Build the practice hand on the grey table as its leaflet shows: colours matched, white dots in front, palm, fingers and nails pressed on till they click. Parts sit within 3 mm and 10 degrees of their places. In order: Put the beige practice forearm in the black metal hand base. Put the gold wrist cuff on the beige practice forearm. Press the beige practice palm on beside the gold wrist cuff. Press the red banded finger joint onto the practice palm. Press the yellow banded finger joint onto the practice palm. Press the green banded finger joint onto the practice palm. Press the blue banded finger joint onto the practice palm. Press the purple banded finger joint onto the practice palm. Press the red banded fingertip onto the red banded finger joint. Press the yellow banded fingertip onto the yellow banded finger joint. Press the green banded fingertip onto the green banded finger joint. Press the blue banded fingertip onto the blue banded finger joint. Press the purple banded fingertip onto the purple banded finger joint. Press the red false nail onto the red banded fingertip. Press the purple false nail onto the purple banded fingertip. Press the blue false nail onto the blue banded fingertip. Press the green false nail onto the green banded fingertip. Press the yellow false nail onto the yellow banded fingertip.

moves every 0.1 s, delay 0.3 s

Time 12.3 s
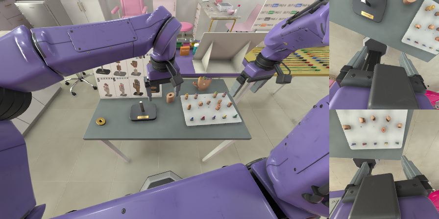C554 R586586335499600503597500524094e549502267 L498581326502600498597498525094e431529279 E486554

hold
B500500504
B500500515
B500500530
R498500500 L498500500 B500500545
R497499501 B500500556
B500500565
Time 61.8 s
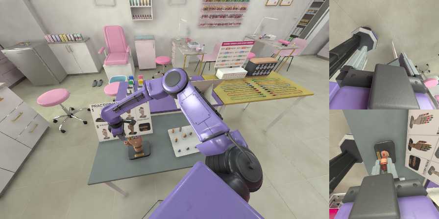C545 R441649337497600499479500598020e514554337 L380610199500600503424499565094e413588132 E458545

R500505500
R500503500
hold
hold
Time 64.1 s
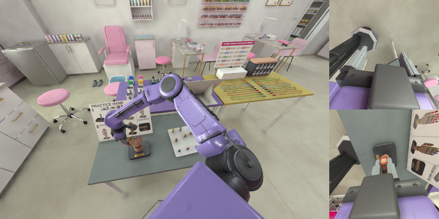C545 R441658337496600500479500598020e510559337 L380610199500600503424498565094e413588133 E458545

R501510499
hold
R501507499
R501506500
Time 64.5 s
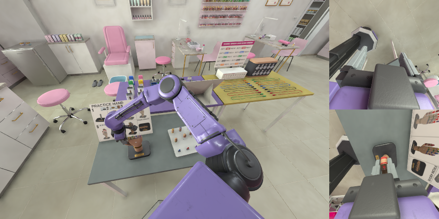C545 R441660338496600500479499598020e509560337 L380610199500600503424498565094e413588133 E458545

R501504500
R501502500
R501501500
hold
hold
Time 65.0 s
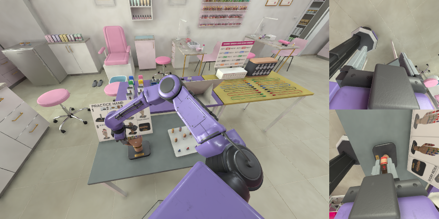C545 R441660338496600500479499598020e510560337 L380610199500600503424498565094e413588133 E458545

R500500500500500500515
hold
hold
R500500500
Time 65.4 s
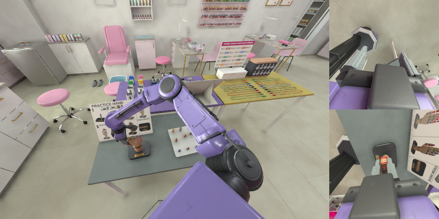C545 R441659337497600500479500598020e510560336 L380610199500600503424499565094e413588132 E458545

R501498500e502502502
R501489499
R501476499
R501459500
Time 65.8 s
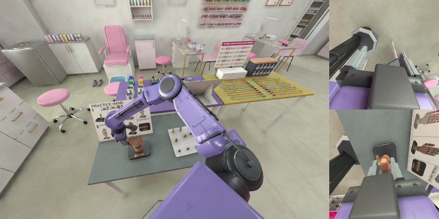C545 R441660337497600500479500598035e510560336 L380610199500600503424499565094e413588132 E458545

R504449502e517474500
R518452509
R535463517
R549481525
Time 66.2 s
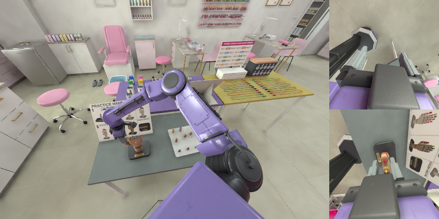C545 R442649337496600500479499598035e512556336 L380610199501600503424499565094e413588132 E458545

R556496528e552496512
R558506529e553504511
R558510530e552509509
R557513531499499499500e551511506
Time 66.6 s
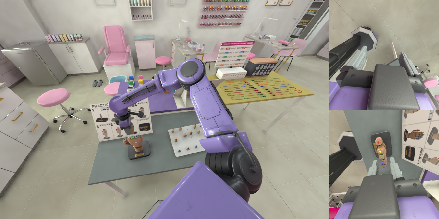C545 R454638344496600500479499598035e526547339 L380610199501600503424499565094e413588133 E458545

R557516531e549515504
R558520531e548517501
R557524530e545519499
R556526528e542521497
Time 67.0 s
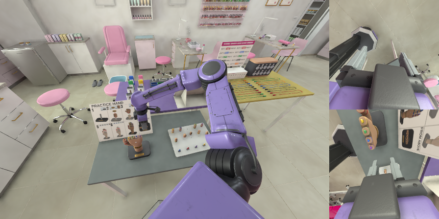C545 R475641355496600499478500598035e545549342 L380610199501600503424499565094e413588132 E458545

R553527526e539522495
R550531525
R547535525
R543537523501499499500
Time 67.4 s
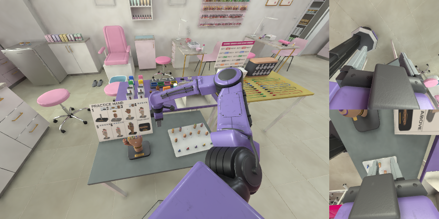C545 R496650366496600499478500597035e562556342 L380610199501600503424499565094e413588132 E458545

R537538521
R529536516
R522534511
R514530506
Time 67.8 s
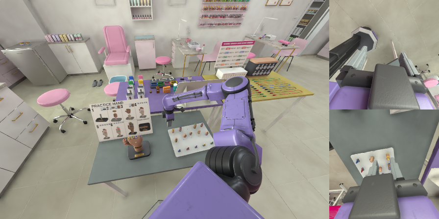C545 R512662375497600499477501597035e572564341 L380610199500600503424499565094e413588132 E458545

R509527503
R505521502
R503515501
R501508500
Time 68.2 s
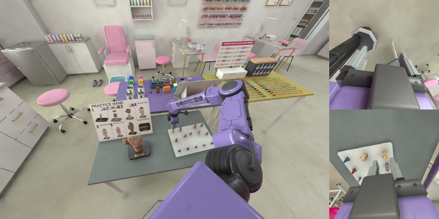C545 R520675379497600499477500597035e572568341 L380610199500600503424499565094e413588132 E458545

hold
R500501500
hold
hold
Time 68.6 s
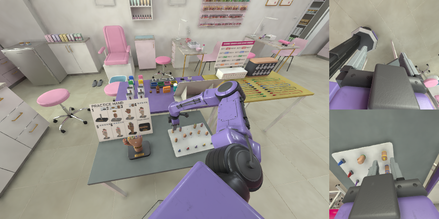C545 R521680379497600499477500597035e570570342 L380610199500600503424499565094e413588132 E458545

hold
R500507500e499507501
R500515500e495507502
R500522500
R499523500
R499522500
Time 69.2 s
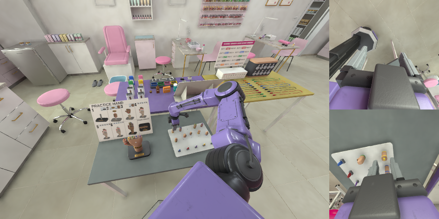C545 R521681379497600499477500597035e569571343 L380610199500600503424499565094e413588132 E458545

R499518499
R500513499
R500508500
R501505500
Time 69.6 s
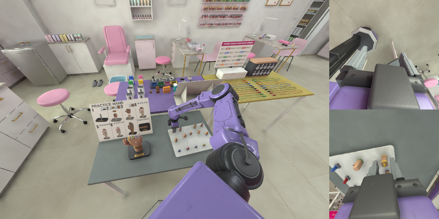C545 R521689379497600499477500597035e565574344 L380610199500600503424499565094e413588132 E458545

hold
hold
hold
R500500500500500500465
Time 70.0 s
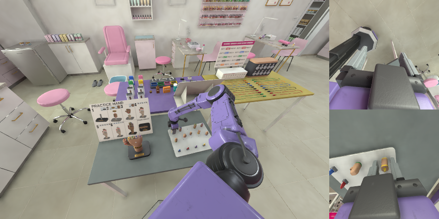C545 R521693379497600499477500597035e562576345 L380610199500600503424499565094e413588132 E458545

hold
hold
hold
hold
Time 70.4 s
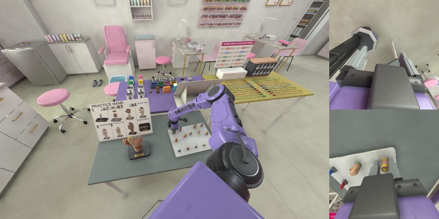C545 R521693379497600499477500597017e562576345 L380610199500600503424499565094e413588132 E458545

hold
R500498500
R500490500
R499478500
R494465497
R488456493e519483493
